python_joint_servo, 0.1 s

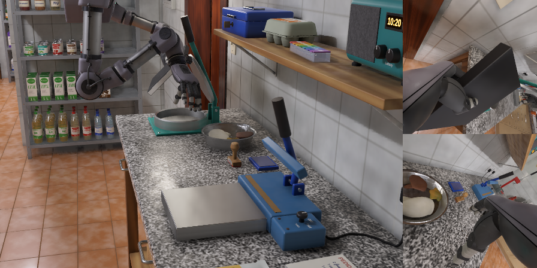R joints -13 5 138 146 109 -141, 322 -281 163, -15 -10 -98, 54 -84 0, 96, tips 15 -12 123, 26 105 124, 5 106 125, -16 106 122, -40 102 103. L joints -22 67 93 132 -63 21, 320 378 180, -25 -96 -13, -75 10 66, 18, tips 15 -30 124, 22 -63 125, 5 -63 125, -12 -62 121, -31 -61 109. Torso joints 613. Base. Camera 142 -1913 598, 13 94 -31, 99 -14 1
right.servo_j([-0.218, 0.082, 2.417, 2.556, 1.903, -2.453])
right.gripper.move(0.096)
right.move_thumb(0.015, -0.012, 0.123)
right.move_index(0.026, 0.105, 0.124)
right.move_middle(0.005, 0.106, 0.125)
right.move_ring(-0.016, 0.106, 0.122)
right.move_little(-0.040, 0.102, 0.103)
left.servo_j([-0.393, 1.171, 1.629, 2.302, -1.093, 0.369])
left.gripper.move(0.018)
left.move_thumb(0.015, -0.030, 0.124)
left.move_index(0.022, -0.063, 0.125)
left.move_middle(0.005, -0.063, 0.125)
left.move_ring(-0.012, -0.062, 0.121)
left.move_little(-0.031, -0.061, 0.109)
torso.move(0.613)
base.move(0.000, 0.000, 0.000)

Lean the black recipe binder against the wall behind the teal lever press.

right.servo_j([-0.219, 0.077, 2.416, 2.553, 1.900, -2.456])
left.servo_j([-0.229, 1.015, 1.611, 2.149, -1.123, 0.474])
left.gripper.move(0.003)
left.move_thumb(0.020, -0.067, 0.107)
left.move_index(0.020, -0.041, 0.117)
left.move_middle(0.005, -0.052, 0.120)
left.move_ring(-0.012, -0.058, 0.120)
left.move_little(-0.035, -0.060, 0.109)
